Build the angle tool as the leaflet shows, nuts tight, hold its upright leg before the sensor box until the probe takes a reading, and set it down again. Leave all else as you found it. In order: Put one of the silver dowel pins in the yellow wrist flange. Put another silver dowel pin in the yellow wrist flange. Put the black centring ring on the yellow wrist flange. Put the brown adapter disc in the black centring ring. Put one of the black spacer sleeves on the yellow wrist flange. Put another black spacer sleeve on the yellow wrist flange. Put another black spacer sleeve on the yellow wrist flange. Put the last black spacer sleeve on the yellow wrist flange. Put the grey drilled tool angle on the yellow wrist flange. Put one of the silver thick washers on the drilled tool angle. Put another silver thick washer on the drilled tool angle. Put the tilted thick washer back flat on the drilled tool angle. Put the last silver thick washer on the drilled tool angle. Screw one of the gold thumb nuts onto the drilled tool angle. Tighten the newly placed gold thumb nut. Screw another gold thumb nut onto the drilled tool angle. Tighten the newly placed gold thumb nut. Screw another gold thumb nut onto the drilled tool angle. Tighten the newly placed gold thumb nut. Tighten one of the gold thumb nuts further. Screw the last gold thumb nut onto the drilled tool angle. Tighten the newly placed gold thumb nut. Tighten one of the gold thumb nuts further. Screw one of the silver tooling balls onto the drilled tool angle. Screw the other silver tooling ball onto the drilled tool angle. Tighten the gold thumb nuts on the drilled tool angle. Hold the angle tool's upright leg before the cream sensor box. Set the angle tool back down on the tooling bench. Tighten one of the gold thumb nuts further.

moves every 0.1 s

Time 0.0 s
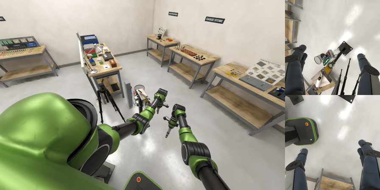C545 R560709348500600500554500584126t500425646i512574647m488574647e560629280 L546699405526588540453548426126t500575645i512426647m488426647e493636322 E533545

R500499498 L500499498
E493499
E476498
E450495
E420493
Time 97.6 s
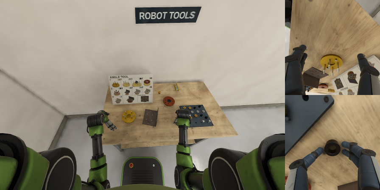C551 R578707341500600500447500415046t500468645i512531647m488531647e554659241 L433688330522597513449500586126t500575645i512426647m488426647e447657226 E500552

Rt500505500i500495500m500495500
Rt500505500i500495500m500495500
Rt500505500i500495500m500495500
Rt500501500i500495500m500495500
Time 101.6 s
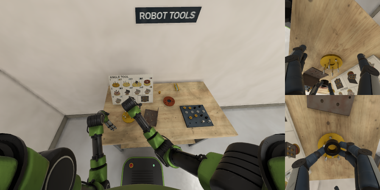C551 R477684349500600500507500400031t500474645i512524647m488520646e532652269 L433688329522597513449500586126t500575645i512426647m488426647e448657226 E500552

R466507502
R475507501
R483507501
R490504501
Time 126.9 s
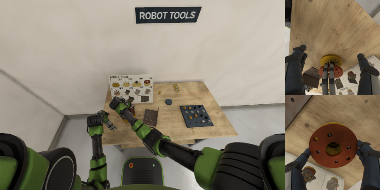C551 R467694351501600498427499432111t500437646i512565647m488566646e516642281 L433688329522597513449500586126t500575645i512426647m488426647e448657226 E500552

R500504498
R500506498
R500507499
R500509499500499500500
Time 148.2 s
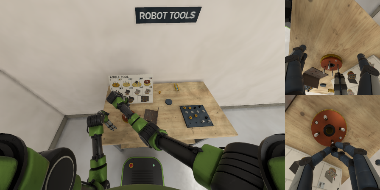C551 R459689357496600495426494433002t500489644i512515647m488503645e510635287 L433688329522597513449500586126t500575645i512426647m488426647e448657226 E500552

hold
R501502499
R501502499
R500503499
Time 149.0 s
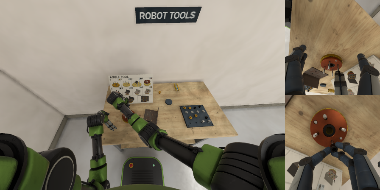C551 R459691358496600495426494434002t500489644i512515647m488503645e510635288 L433688329522597513449500586126t500575645i512426647m488426647e448657226 E500552

R501505498
R501503498
hold
hold
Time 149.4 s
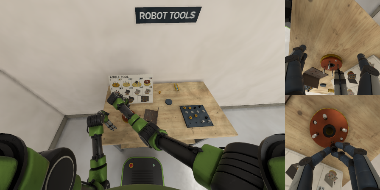C551 R459693357496600495426494433002t500489644i512515647m488503645e510635287 L433688329522597513449500586126t500575645i512426647m488426647e448657226 E500552

Rt500510496i500480491
hold
hold
R501501499
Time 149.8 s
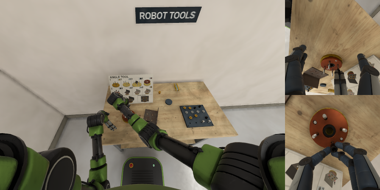C551 R459693357496600495426494433002t500489644i512515647m488503645e510635287 L433688329522597513449500586126t500575645i512426647m488426647e448657225 E500552

R501502499
R501505499
R501507499
R501509499
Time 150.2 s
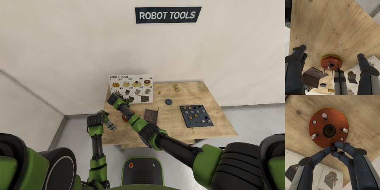C551 R459695357496600495426494434002t500489644i512515647m488503645e510635287 L433688329522597513449500586126t500575645i512426647m488426647e448657225 E500552

R501511499
R501511499
R501511499
R501509499
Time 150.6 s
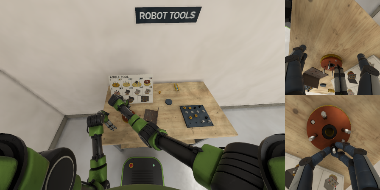C551 R459698357496600495426494434002t500489644i512515647m488503645e510634288 L433688329522597513449500586126t500575645i512426647m488426647e448657225 E500552

R501508499
R501506500
hold
hold
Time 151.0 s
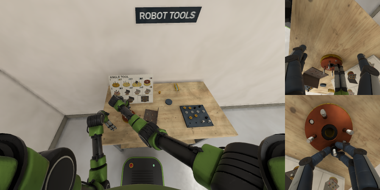C551 R459700358496600495426493434002t500489644i512515647m488503645e509634288 L433688329522597513449500586126t500575645i512426647m488426647e448657226 E500552

hold
hold
R501500498t500505498i500490496m500501501
Rt500499500i500499500m500500499
R500500497t500498500i500501500m500502500
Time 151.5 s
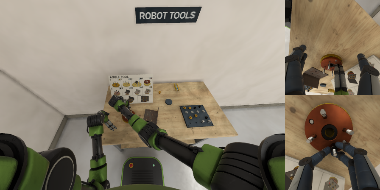C551 R459700358496600495426494434004t500488644i512516647m488502645e509634288 L433688329522597513449500586126t500575645i512426647m488426647e448657226 E500552

R500500496t500497500i500502500m500504500
Rt500497500i500503500m500505501
Rt500493500i500507499m500515501
Rt500492501i500505500m500519502
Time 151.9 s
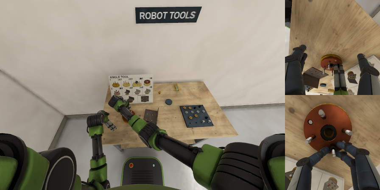C551 R459701357496600495426494433017t500482645i512521646m488511645e509634287 L433688329522597513449500586126t500575645i512426647m488426647e448657225 E500552

Ri500501500m500519502
Rt500498500m500508501
Rm500501501
R501496500m500497500
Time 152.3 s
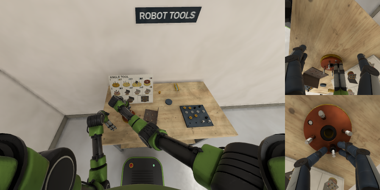C551 R459701357496600495426494433026t500479645i512521647m488523647e509634287 L433688329522597513449500586126t500575645i512426647m488426647e448657226 E500552

R502490499
R503479498t500500501
R504468497
R508461496
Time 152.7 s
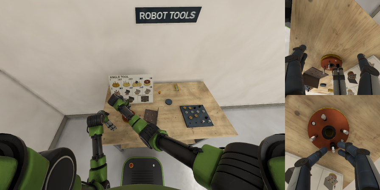C551 R459694357495600495426494434025t500479646i512520647m488521646e510635287 L433688329522597513449500586126t500575645i512426647m488426647e448657226 E500552

R517461496
R531467497
R547474497
R561481497
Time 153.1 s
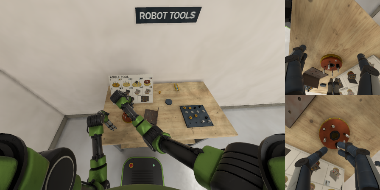C551 R469684356495600495426494434025t500479646i512520647m488521646e515640285 L433688329522597513449500586126t500575645i512426647m488426647e448657226 E500552

R570488496
R574494495
R574497494
R575499494500501499500
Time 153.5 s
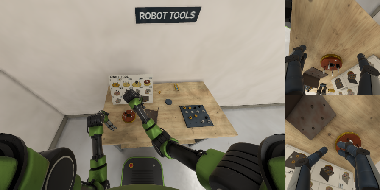C551 R492682355495600495426493434025t500479646i512520647m488521646e528648279 L433688329522597513449500586126t500575645i512426647m488426647e448657226 E500552

R577499494500502499500
R578500494501503498500
R579501494501504498500
R577501493501504498500
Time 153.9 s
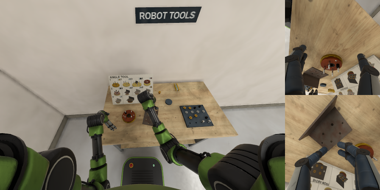C551 R516682354496600496423494436025t500479646i512520647m488521646e539653272 L433688329522597514449500586126t500575645i512426647m488426647e448657226 E500552

R576501493501505499500
R576499493501504499500
R577498493501504499500
R577497494501504498500
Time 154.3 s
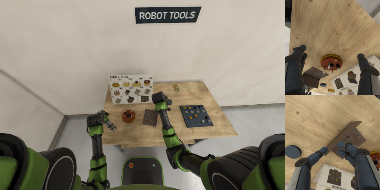C551 R540682352496600497421495439025t500479646i512520647m488521646e548656266 L433688330522597514449500586126t500575645i512426647m488426647e448657226 E500552

R577498494501505498500
R576499495501505498500
R575501495
R575501494501504498500
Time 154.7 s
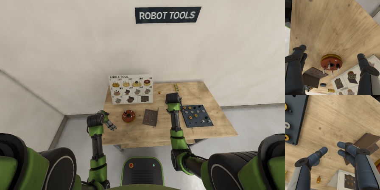C551 R564682351497600498418497443025t500479646i512520647m488521646e553657262 L433688330522597514449500586126t500575645i512426647m488426647e447657226 E500552

R574503493501504499500
R575503492501505498500
R576503492501505498500
R578501492501504498500
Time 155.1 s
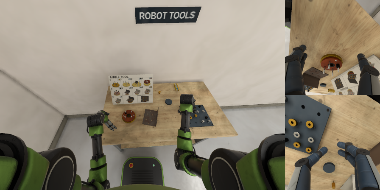C551 R588683349498600499415498447025t500479646i512520647m488521646e557657261 L433688330522597514449500586126t500575645i512426647m488426647e447657226 E500552

R579499493501504499500
R578498495501504499500
R576498496501504498500
R573500497501504498500
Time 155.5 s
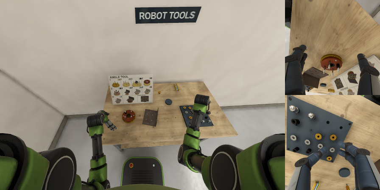C551 R612683348499600500413499451025t500479646i512520647m488521646e563656265 L433688330522597514449500586126t500575645i512426647m488426647e447657226 E500552

R571502496
R567508496500502499500
R562516495
R553522496
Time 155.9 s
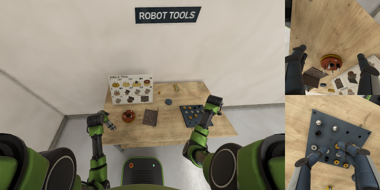C551 R633686347499600499412499453025t500479646i512520647m488521646e571653270 L433688330522597514449500586126t500575645i512426647m488426647e447657226 E500552

R545525495
R536524497
R527523498
R517520499
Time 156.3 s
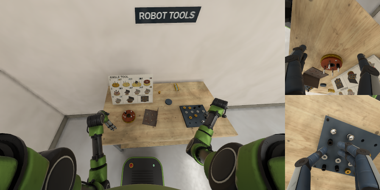C551 R645694346499600499412499453025t500479646i512520647m488521646e576652272 L433688329522597514449500586126t500575645i512426647m488426647e447657226 E500552

R509517499
R504511499
R501506499
R500502499
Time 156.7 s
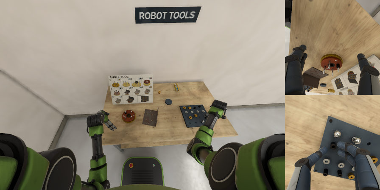C551 R647698346500600500412500453025t500479646i512520647m488521646e577651272 L433688329522597513449500586126t500575645i512426647m488426647e447657226 E500552

hold
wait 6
R498499499
hold
hold
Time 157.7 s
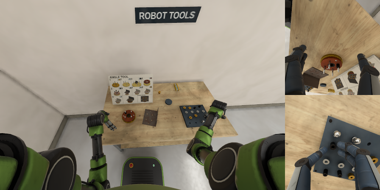C551 R646698346500600500412500453025t500479646i512520647m488521646e577651272 L433688330522597513449500586126t500575645i512426647m488426647e447657226 E500552

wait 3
R499501499
R499504499
R499507499
R499508499501500500500
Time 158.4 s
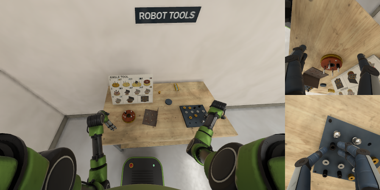C551 R646699346500600500412500453025t500479646i512520647m488521646e576652271 L433688330522597513449500586126t500575645i512426647m488426647e447657226 E500552

R499509499
R499507498
R499505498
hold
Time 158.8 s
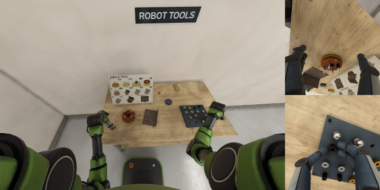C551 R646702346500600500412500453025t500479646i512520647m488521646e576652271 L433688329522597513449500586126t500575645i512426647m488426647e447657226 E500552

R500501499
hold
hold
hold
R499500500
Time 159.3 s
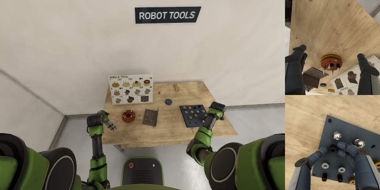C551 R646703346500600500412500453025t500479646i512520647m488521646e576652271 L433688329522597513449500586126t500575645i512426647m488426647e447657226 E500552

hold
hold
R500500500
hold
hold
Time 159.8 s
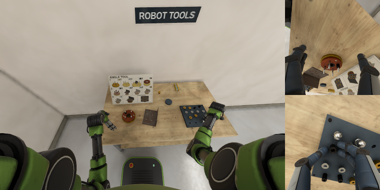C551 R646703346500600500412500453025t500479646i512520647m488521646e576652271 L433688330522597513449500586126t500575645i512426647m488426647e447657226 E500552

hold
Rt500505500i500496500m500496500
Rt500506500i500495500
Rt500506500i500495500m500496500
Rt500506500i500495500m500496500
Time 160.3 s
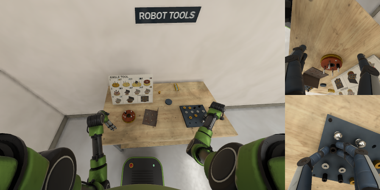C551 R646703346500600500412500453016t500484646i512516647m488517646e576652271 L433688330522597513449500586126t500575645i512426647m488426647e447657226 E500552

Rt500506500i500495500m500496500
Rt500506500i500495500m500496501
Rt500500499i500500499m500495500
R499499499t500505498i500496498m500498499
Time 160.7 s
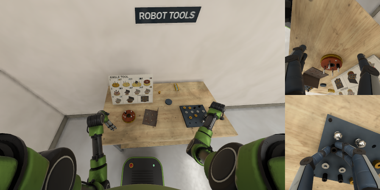C551 R646703346500600500412500453010t500487647i512515647m488514647e576652271 L433688330522597514449500586126t500575645i512426647m488426647e447657226 E500552

Rt500511495i500492497m500495497
Rt500513495i500490497m500494497
Rm500493497
hold
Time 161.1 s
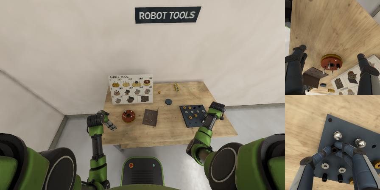C551 R646703346500600500412500453007t500489645i512514647m488514646e576652271 L433688329522597513449500586126t500575645i512426647m488426647e447657226 E500552

Ri500490496m500492497
R499497499
R498492499
R498485499
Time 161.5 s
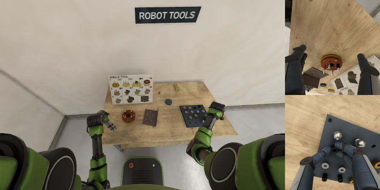C551 R646703346500600500412500453007t500489645i512514647m488514646e576652271 L433688329522597513449500586126t500575645i512426647m488426647e447657226 E500552

R497475500
R494468501
R486463501
R476463502
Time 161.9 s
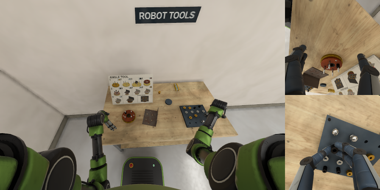C551 R645694347500600501412500453007t500489645i512514647m488514646e576652271 L433688329522597513449500586126t500575645i512426647m488426647e447657226 E500552

R464463502
R454468503i500489496
R445477504500498500500t500512495i500488496m500490496
R438487505499497500500t500513494i500487495m500489496
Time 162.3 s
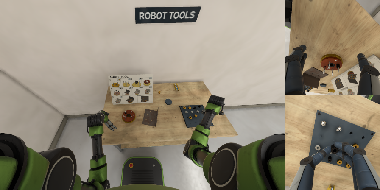C551 R632684348500600501412501453007t500489645i512514647m488513646e571653270 L433688329522597513449500586126t500575645i512426647m488426647e447657226 E500552

R433493505499495500500t500514494
R430496505499494500500
R428497505500494501500
R427499504500494501500
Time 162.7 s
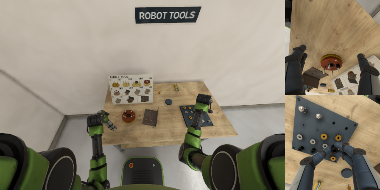C551 R614682349501600500414501448007t500490645i512513647m488513646e563656266 L433688329522597513449500586126t500575645i512426647m488426647e447657226 E500552

R428499504500494501500
R427500504500493501500
R425500503500493501500
R424500502500493501500
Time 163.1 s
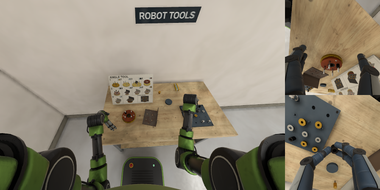C551 R588682351500600500419500442006t500490645i512513647m488513646e558657262 L433688330522597513449500586126t500575645i512426647m488426647e447657226 E500552

R426501502500494501500
R427501503500494501500
R427500505500494501500
R427499505500494500500
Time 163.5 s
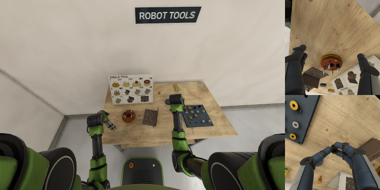C551 R567683352500600500422500437006t500490645i512513647m488513646e553657260 L433688330522597513449500586126t500575645i512426647m488426647e447657226 E500552

R427499504500494500500t500513494i500487495m500488495
R427499503500493501500
R427499504500493501500
R428499504500494501500
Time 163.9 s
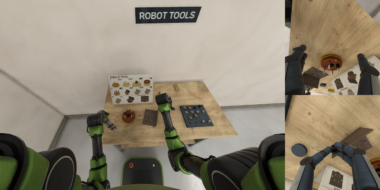C551 R541683354501600500428500431006t500490645i512513647m488513646e549656263 L433688330522597513449500586126t500575645i512426647m488426647e447657226 E500552

R429498504500496501500
R430499504
R430498506500498501500
R430498506
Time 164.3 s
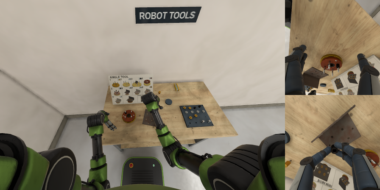C551 R519682356500600500430500429006t500490645i512513647m488513646e542654269 L433688330522597513449500586126t500575645i512426647m488426647e448657226 E500552

R430499504
R433500502
R437501501
R443501501
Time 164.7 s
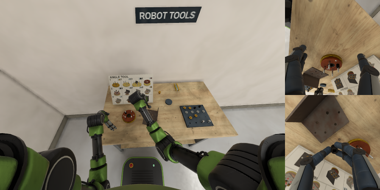C551 R498683357500600500431500428006t500490645i512513647m488513646e532650275 L433688329522597513449500586126t500575645i512426647m488426647e448657226 E500552

R449502501
R455503502
R461505502
R467506502
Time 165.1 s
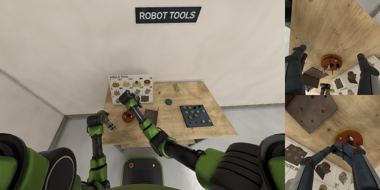C551 R482684358500600500431500428006t500490645i512513647m488513646e524646280 L433688329522597513449500586126t500575645i512426647m488426647e448657226 E500552

R473508501
R480509501
R487509500
R493507499
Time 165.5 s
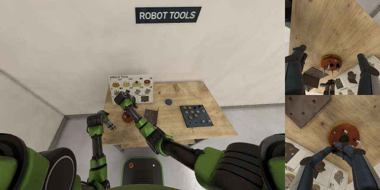C551 R474687358500600500431500428006t500490645i512513647m488513646e520643282 L433688329522597514449500586126t500575645i512426647m488426647e448657226 E500552

R498504499
hold
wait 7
R502499499
hold
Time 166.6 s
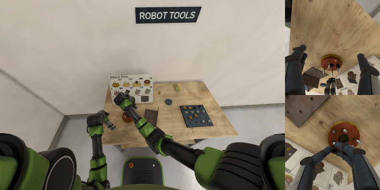C551 R474688358500600500431500428006t500490645i512513647m488513646e519643282 L433688329522597513449500586126t500575645i512426647m488426647e448657226 E500552

hold
R502499499
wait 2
R501501499
R501502499
